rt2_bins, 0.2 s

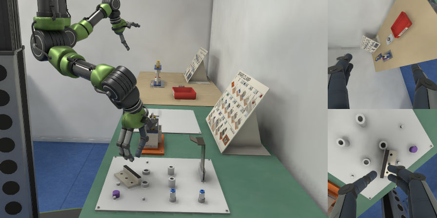R 311 -458 885, -5 -8 -100, -80 -59 8, 23, tips 0 -21 145, 12 20 146, -12 19 146. L 469 490 1189, 71 50 -50, -41 -28 -87, 126, tips 0 75 145, 12 -74 147, -12 -74 147. Base. Camera 160 -1295 1282, 27 92 -28, 96 -27 4

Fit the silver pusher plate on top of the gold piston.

0 126 124 117 130 133 103 209 128 128 128 128 128 128 128 128 128 128 128 128 128 128 128 0 128 128 128 128 128 128 128 128 128 128 128 128
